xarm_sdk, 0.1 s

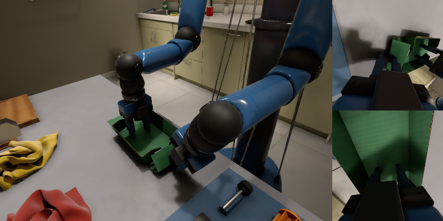R 500 -69 814, 0 0 -100, 100 3 0, 46. L 495 132 832, 1 -54 -84, 1 -84 54, 25. Base. Camera 721 437 1229, -47 -71 -53, -81 58 -6
right.set_servo_cartesian([499.6, -68.7, 813.6, 179.8, 0.1, 91.7])
right.set_gripper_position(415)
left.set_servo_cartesian([494.6, 132.3, 831.9, 147.4, -0.1, 1.0])
left.set_gripper_position(230)
base.move(0.0, 0.0, 0.0)

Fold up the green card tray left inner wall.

right.set_servo_cartesian([496.0, -69.7, 795.4, 180.2, 0.1, 91.6])
right.set_gripper_position(416)
left.set_servo_cartesian([496.9, 120.0, 824.5, 138.6, -0.2, 1.0])
left.set_gripper_position(234)
base.move(-0.1, 0.1, 0.0)
